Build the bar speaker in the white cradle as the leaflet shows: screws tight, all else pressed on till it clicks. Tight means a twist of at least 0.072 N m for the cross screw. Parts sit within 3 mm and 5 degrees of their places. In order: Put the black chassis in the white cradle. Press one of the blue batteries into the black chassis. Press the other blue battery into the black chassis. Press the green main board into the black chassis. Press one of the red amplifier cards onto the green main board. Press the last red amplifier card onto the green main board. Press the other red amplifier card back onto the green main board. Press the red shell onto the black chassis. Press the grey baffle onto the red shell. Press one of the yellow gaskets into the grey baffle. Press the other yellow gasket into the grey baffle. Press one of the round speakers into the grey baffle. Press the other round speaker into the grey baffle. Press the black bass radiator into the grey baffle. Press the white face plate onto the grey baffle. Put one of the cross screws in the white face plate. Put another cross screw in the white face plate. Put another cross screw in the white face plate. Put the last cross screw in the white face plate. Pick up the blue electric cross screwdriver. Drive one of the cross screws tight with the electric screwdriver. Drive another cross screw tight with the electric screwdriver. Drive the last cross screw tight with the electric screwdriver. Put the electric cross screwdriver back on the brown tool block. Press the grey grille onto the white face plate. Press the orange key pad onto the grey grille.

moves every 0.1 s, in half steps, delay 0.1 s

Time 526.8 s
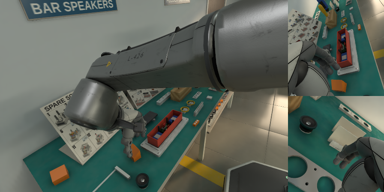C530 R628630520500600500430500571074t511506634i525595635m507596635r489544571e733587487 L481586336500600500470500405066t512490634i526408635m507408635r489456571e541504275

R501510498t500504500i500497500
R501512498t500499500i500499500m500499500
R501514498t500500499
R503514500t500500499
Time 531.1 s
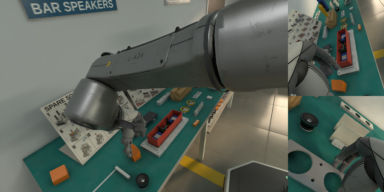C530 R626634520500600500430500572056t513514634i526586635m507587635r489545562e731590487 L481586336500600500470500405066t512490634i526408635m507408635r489456571e541504275

R465492480500498500500
R456490475500496500500
R451490471500496500500
R453490472499496502500e453518517
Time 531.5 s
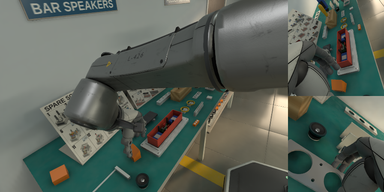C530 R617632515500600500429500570056t513514634i526586635m507587635r489545562e722594489 L481586336500600500470500405066t512490634i526408635m507408635r489456571e541504275

R463492475499496502500
R473494482
R487496491
hold
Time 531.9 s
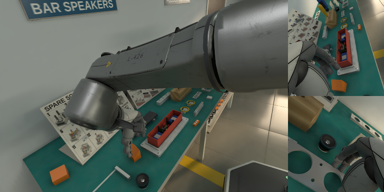C530 R610631511500600500428500569056t513514634i526586635m507587635r489545562e716597491 L481586336500600500470500405066t512490634i526408635m507408635r489456571e541504275

hold
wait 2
R513504501500498500500t500507499i500497500m500497500
R524510503500496500500t500506499r500500501
R537516503498496499500t500506499
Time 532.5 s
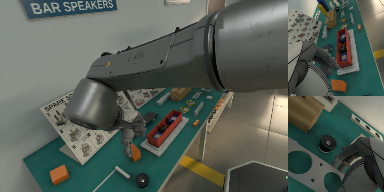C530 R612632511500600500427500568056t513514634i526587636m507587635r489545562e719596490 L481586336501600500470500405066t512490634i526408635m507408635r489456571e541504275

R548518503498494499500t500505500
R557514505t500505500m500497500r500500501
R559510506499496502500t500505500r500499502
R559506506i499498500m500498500
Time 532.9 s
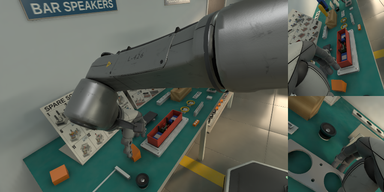C530 R622635512500600499424501566057t513514634i526586636m507587635r489545563e731590486 L481586336500600500470500405066t512490634i526408635m507408635r489456571e541504275

R554504505500498500500
R543504506501498498500
R530506505
hold
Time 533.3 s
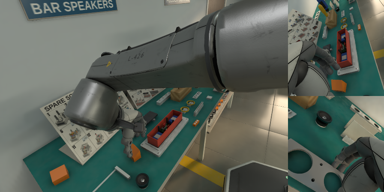C530 R632636513500600499423501564057t513514634i525587636m507587636r489545565e739585483 L481586336500600500470500405066t512490634i526408635m507408635r489456571e541504275

R506500500
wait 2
Rt500504500i500498500
Rt500501500i500499500m500499500
Rt500499500i500501500m500501500
R502500501
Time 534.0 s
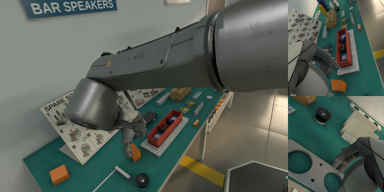C530 R633637514501600499423501564058t512513634i526587636m507587636r489545565e740585483 L481586336500600500470500405066t512490634i526408635m507408635r489456571e541504275

Rt500499500i500501500m500501500
Rt500499500i500502500m500502500
Rt500497500i500503500m500504500
Ri500503500
Rt500499500m500503500
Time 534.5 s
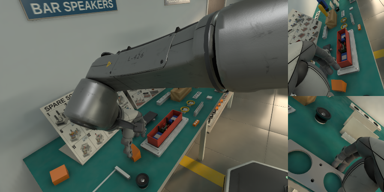C530 R633637514501600499423501564063t512511634i526590636m507590635r489545565e740585483 L481586336500600500470500405066t512490634i526408635m507408635r489456571e541504275

Rm500502500
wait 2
R501500498500498503500
hold
R503500500503500503500
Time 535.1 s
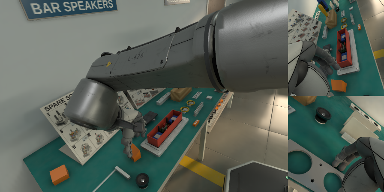C530 R633637514500600499423500564065t512510634i526591636m507592635r489545565e740585482 L481586336500600500470500405066t512490634i526408635m507408635r489456571e541504275

R503502500503500503500m500499500
R503502500502500504500r500499503
hold
R501502498503500503500
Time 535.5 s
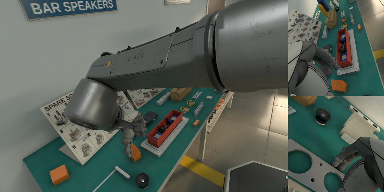C530 R633637514497600501423497564065t512510634i526591636m507592635r489544567e741586480 L481586336500600500470500405066t512490634i526408635m507408635r489456571e541504275

Rr500500501
Rr500500501
R503500500
hold
hold
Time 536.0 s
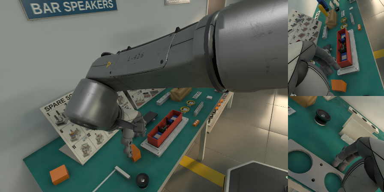C530 R633638514497600502423496564065t512510634i526591636m507592635r489544568e741586479 L481586336500600500470500405066t512490634i526408635m507408635r489456571e541504275

Rt501503500i500497500m500496500r500500503
Rt501505500i500496500m500495500
Ri500496500m500495500
Rt501504500i500495500m500495500
Rt500499500i500500499m500495500
Rt500501500m500499500
Rt500506500i500498500m500499500r500500499
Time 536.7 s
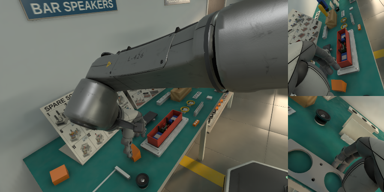C530 R633637514497600502423496564058t512512634i526587635m507587635r489544571e741586479 L481586336500600500470500405066t512490634i526408635m507408635r489456571e541504275

Rt501509499i500496500m500498499r500500497
Rt500508499
Rt500508500i500496500m500496500r500500497
Rt500507500r500500497
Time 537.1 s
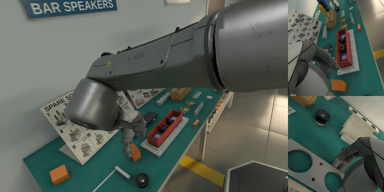C530 R633638514497600502423496564057t513514634i526586635m507587635r489544568e741586479 L481586336500600500470500405066t512490634i526408635m507408635r489456571e541504275

Rt500507500r500500497
hold
Rt500508499r500501497
R503502500
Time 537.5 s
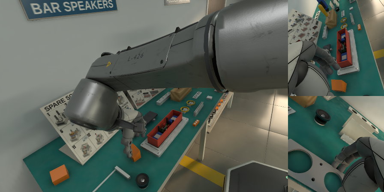C530 R633637514497600502423496564056t513514634i526586635m507587635r489544565e741586479 L481586336500600500470500405066t512490634i526408635m507408635r489456571e541504275

R503504500
Rt500507499r500501498
hold
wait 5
R499494502
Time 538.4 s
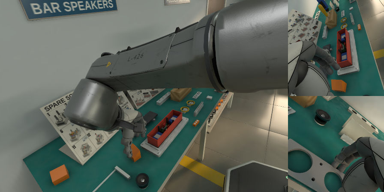C530 R633638514496600502423496564056t513514634i526586636m507587635r489545561e742586479 L481586336500600500470500405066t512490634i526408635m507408635r489456571e541504275

R493486505
R479482508
R465484509
R455484506e457512534
